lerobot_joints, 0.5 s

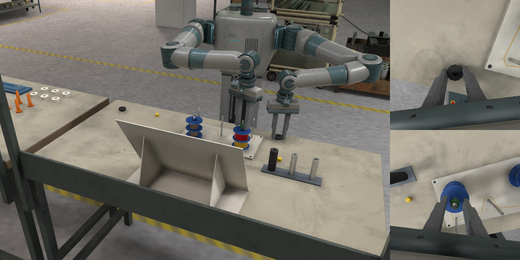R joints 90 7 -83 81 -92 97 -71, 628 54 124, 0 0 -100, -57 -82 0, 36. L joints 86 47 -97 123 -98 83 -91, 496 211 18, 0 0 -100, 20 -98 0, 35. Torso joints 681. Base. Camera 1898 99 787, -86 -16 -48, -20 98 2
{"right_j1.pos": 89.5, "right_j2.pos": 7.0, "right_j3.pos": -83.0, "right_j4.pos": 81.1, "right_j5.pos": -91.7, "right_j6.pos": 96.7, "right_j7.pos": -71.3, "right_grip.pos": 28, "left_j1.pos": 86.3, "left_j2.pos": 46.6, "left_j3.pos": -96.9, "left_j4.pos": 123.5, "left_j5.pos": -97.8, "left_j6.pos": 83.5, "left_j7.pos": -90.9, "left_grip.pos": 27, "t1.pos": 681.1, "forward.pos": 0.0, "left.pos": 0.0, "turn_left.pos": 0.0}

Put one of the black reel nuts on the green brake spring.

{"right_j1.pos": 92.0, "right_j2.pos": 7.6, "right_j3.pos": -81.4, "right_j4.pos": 81.7, "right_j5.pos": -89.5, "right_j6.pos": 99.0, "right_j7.pos": -68.1, "right_grip.pos": 28, "left_j1.pos": 88.6, "left_j2.pos": 45.9, "left_j3.pos": -95.8, "left_j4.pos": 123.3, "left_j5.pos": -94.9, "left_j6.pos": 84.9, "left_j7.pos": -82.4, "left_grip.pos": 19, "t1.pos": 681.9, "forward.pos": -0.1, "left.pos": 0.1, "turn_left.pos": 0.0}
